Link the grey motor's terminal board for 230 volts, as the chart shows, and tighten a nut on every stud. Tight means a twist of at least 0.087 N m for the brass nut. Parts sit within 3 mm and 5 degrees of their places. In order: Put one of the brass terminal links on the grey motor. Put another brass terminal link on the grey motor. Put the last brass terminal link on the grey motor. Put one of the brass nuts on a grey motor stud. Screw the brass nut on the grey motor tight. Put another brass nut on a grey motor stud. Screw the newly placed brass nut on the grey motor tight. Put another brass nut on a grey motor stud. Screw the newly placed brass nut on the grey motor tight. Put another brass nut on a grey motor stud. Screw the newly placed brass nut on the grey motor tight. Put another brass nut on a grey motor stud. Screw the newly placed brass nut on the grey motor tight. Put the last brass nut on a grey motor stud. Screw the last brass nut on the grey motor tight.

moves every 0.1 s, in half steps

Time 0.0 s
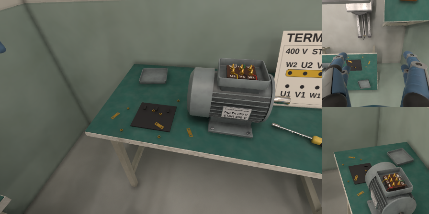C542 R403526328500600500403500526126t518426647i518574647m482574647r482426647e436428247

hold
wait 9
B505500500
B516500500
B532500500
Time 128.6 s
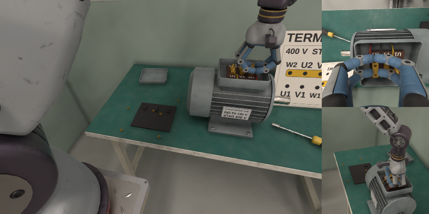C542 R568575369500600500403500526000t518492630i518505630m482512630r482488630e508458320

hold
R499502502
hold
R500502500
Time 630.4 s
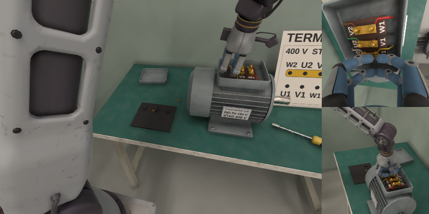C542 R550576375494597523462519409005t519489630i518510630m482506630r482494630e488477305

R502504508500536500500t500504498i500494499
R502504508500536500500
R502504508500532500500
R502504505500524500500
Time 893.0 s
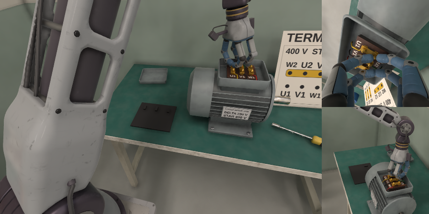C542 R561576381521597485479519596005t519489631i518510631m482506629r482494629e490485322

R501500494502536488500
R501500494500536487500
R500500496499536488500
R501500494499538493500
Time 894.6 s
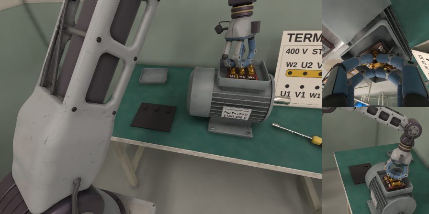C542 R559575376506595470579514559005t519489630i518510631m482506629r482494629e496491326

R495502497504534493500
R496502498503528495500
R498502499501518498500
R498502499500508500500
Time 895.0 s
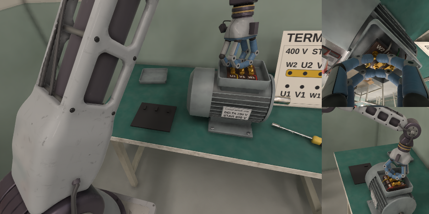C542 R559575376503596471590509542005t519489630i518510631m482506629r482494629e496490326

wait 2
Rt500502499i500497498m500498499r500502499
Rt500499500i500499500m500499500r500501500
Ri500501500m500501500r500499500
hold
Rt500498500i500502500m500501499r500499499
Rt500498500i500502500m500502500r500498500
Rt500497500i500504500m500503500r500497500
Rt500499500
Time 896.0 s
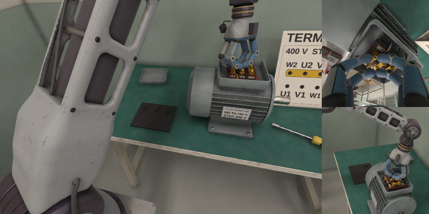C542 R558575376503596471591510541010t519487630i518512631m482509629r482491630e496490326

Ri500503500
Ri500501500
R502498501500498500500i500499500m500503500r500497500
R502494501500492500500m500503501r500497501
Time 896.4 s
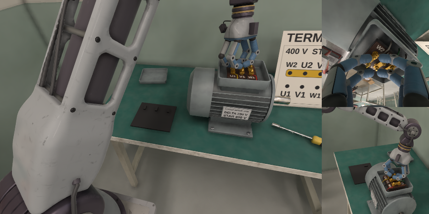C542 R559575376503596471590510543012t519486630i518514631m482511629r482488630e496490326

R503494504498474504500
R506496506493450510500
R509500509490430510500
R508500511492416507500
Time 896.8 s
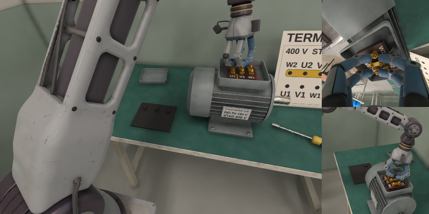C542 R560575377510595469565517574012t519486630i518514631m482513630r482487630e495491327

R505498512495406504500
R502500513498404504500
R502502513500406509500
R501502514501406519500
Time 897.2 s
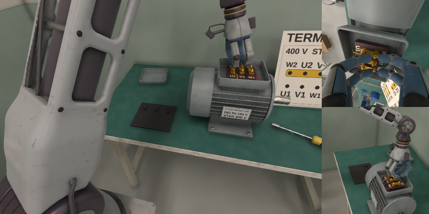C542 R561575380523595480500520598012t519486630i518514631m482513630r482487630e490486324

R500504513498406524500
R496504512496406520500
R492502511496406512500
R488498509498404504500
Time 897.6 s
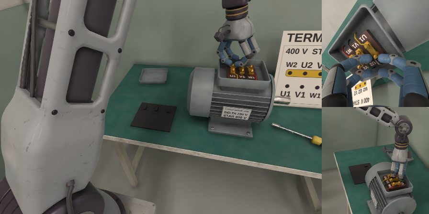C542 R560575383520598493435519574012t519486630i518514631m482513630r482487630e490484320

R487500507499404502500
R486500504500404500500
R487500502502404501500
R486498501501404503500
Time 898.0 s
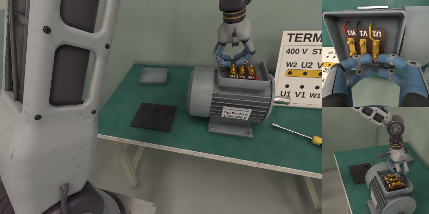C542 R557575385519598508402518513012t519486630i518514631m482513630r482487630e486480315

R488500498501410507500
R488498498499420515500
R494502499496440516500
R498508499497464510500
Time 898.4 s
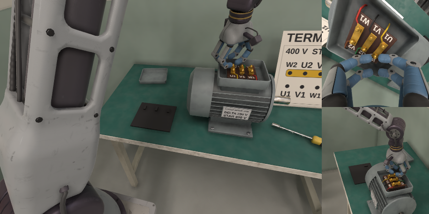C542 R555576385505599513408509462012t519486630i518514631m482513630r482487630e489480313

R499506497500482504500
R501504498
hold
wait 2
Rt500504500i500497500m500497500r500503500
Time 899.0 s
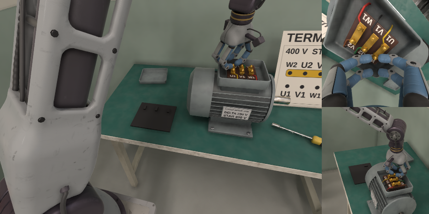C542 R555576384503599513410508458012t519486630i518514631m482513630r482487630e490481314

R499500502t500505500i500495500m500495500r500505500
R497498501t500505500i500495500
Rt500501500i500499500m500495500r500505500
Rt500499500i500501499m500495500r500505500
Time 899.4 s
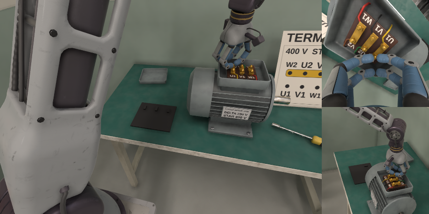C542 R554576384503599513410508458005t519490631i518511631m482508630r482492631e490481314

Rt500500499i500498499m500499500r500501500
Rt500502499i500495498m500498498r500503498
Rt500504498i500493497m500497496r500504496
Rm500496497r500504497
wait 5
R502502501500506500500
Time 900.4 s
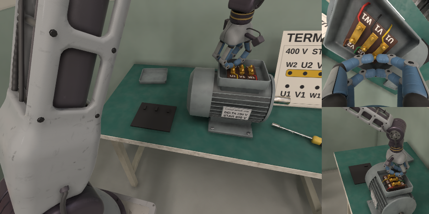C542 R554576384503599513410508458005t519489630i518510630m482506629r482494629e490481314

R502502501501514498500
R504502502501522494500
R505502503503530490500
R505502503504536488500
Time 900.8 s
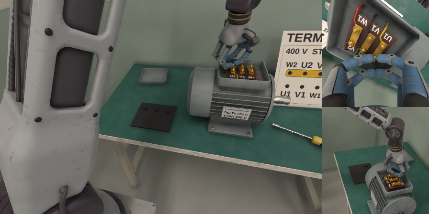C542 R555576385509599513405512473005t519490630i518510630m482506629r482494629e488480313

R505502503502536488500
R505502503500536491500
R506502501500538496500
R506500501501538498500
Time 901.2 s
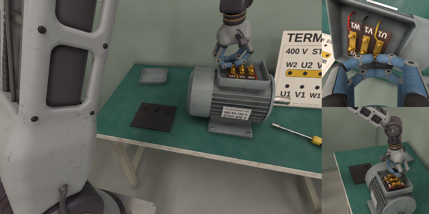C542 R556576385518598510402518500005t519490631i518510630m482506629r482494629e486479314

R507500499500538500500
R507500499500538500500
R507500499500538500500
R507502499500538500500
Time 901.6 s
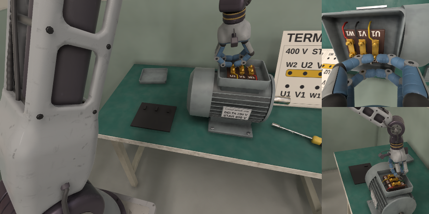C542 R558576385520598505406518528005t519490631i518510630m482506629r482494629e487480316

R507502499500538500500
R507500499500538500500
R508500498500538500500
R508500498500538500500
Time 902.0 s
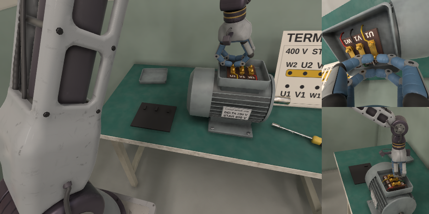C542 R559576384521598499418518553005t519490631i518510630m482506629r482494629e488482318

R506502497500536500500
R506502497500536500500
R506502497498538499500
R506502497498538499500
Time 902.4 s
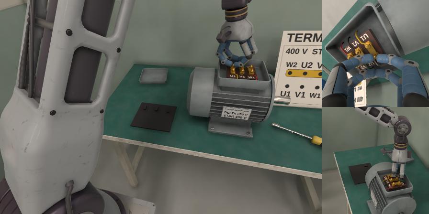C542 R560576383520598492436519574005t519490631i518510630m482506629r482494629e490484320

R506502497500538500500
R505500496501538498500
R505500496502538496500
R503500495503536495500
